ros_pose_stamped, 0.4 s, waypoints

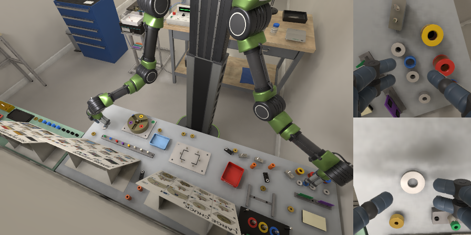R 537 -435 893, 0 0 -100, -18 98 0, 47, tips 0 -31 134, 12 33 137, -12 32 136. L 274 767 930, 0 -1 -100, -92 38 0, 39, tips 0 28 145, 12 -28 146, -12 -28 146. Base. Camera 798 337 1808, -48 -32 -81, -50 86 -4
right_pose: {position: {x: 0.5370, y: -0.4355, z: 0.8926}, orientation: {x: -0.088, y: 0.996, z: -0.002, w: 0.000}}
right_gripper: {position: 0.0466}
right_thumb: {thumb_x: 0.0000, thumb_y: -0.0313, thumb_z: 0.1342}
right_index: {index_x: 0.0115, index_y: 0.0327, index_z: 0.1368}
right_middle: {middle_x: -0.0115, middle_y: 0.0320, middle_z: 0.1359}
left_pose: {position: {x: 0.2738, y: 0.7668, z: 0.9296}, orientation: {x: 0.556, y: -0.831, z: 0.003, w: 0.001}}
left_gripper: {position: 0.0392}
left_thumb: {thumb_x: 0.0000, thumb_y: 0.0280, thumb_z: 0.1451}
left_index: {index_x: 0.0115, index_y: -0.0282, index_z: 0.1460}
left_middle: {middle_x: -0.0115, middle_y: -0.0284, middle_z: 0.1463}
base: {forward: 0.0000, left: 0.0000, turn_left: 0.000}

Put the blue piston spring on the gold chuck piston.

right_pose: {position: {x: 0.5370, y: -0.4353, z: 0.8925}, orientation: {x: -0.088, y: 0.996, z: -0.002, w: 0.000}}
right_gripper: {position: 0.0407}
right_thumb: {thumb_x: 0.0000, thumb_y: -0.0289, thumb_z: 0.1314}
right_index: {index_x: 0.0115, index_y: 0.0309, index_z: 0.1347}
right_middle: {middle_x: -0.0115, middle_y: 0.0302, middle_z: 0.1337}
left_pose: {position: {x: 0.2741, y: 0.7711, z: 0.9262}, orientation: {x: 0.574, y: -0.819, z: 0.003, w: 0.001}}
left_gripper: {position: 0.0366}
left_thumb: {thumb_x: 0.0000, thumb_y: 0.0281, thumb_z: 0.1458}
left_index: {index_x: 0.0115, index_y: -0.0272, index_z: 0.1469}
left_middle: {middle_x: -0.0115, middle_y: -0.0272, middle_z: 0.1469}
base: {forward: 0.0001, left: -0.0001, turn_left: 0.000}
